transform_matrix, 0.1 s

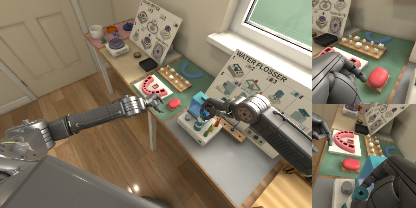R 508 -24 158, -18 29 -94, 85 52 0, 9, tips 13 23 104, 13 52 105, 6 38 53, -8 36 47, -19 36 43. L 520 156 110, 23 -60 -77, -93 -36 0, 24, tips 13 -14 104, 13 -64 105, 5 -37 62, -8 -34 56, -18 -33 50. Base. Camera 123 28 683, 56 22 -80, 37 -93 0
right matrix: -0.488 0.854 -0.179 0.508 0.803 0.520 0.291 -0.024 0.341 -0.002 -0.940 0.158; gripper: 0.009; thumb: 0.013 0.023 0.104; index: 0.013 0.052 0.105; middle: 0.006 0.038 0.053; ring: -0.008 0.036 0.047; little: -0.019 0.036 0.043
left matrix: 0.279 -0.931 0.234 0.520 -0.716 -0.364 -0.596 0.156 0.640 -0.001 -0.768 0.110; gripper: 0.024; thumb: 0.013 -0.014 0.104; index: 0.013 -0.064 0.105; middle: 0.005 -0.037 0.062; ring: -0.008 -0.034 0.056; little: -0.018 -0.033 0.050
base: 0.000 0.000 0.000

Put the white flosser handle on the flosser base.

right matrix: -0.488 0.854 -0.179 0.508 0.803 0.520 0.291 -0.024 0.341 -0.002 -0.940 0.155; gripper: 0.000; thumb: 0.015 0.035 0.101; index: 0.015 0.041 0.101; ring: -0.008 0.035 0.047; little: -0.018 0.036 0.043
left middle: 0.005 -0.037 0.061; ring: -0.008 -0.034 0.055; little: -0.017 -0.033 0.050
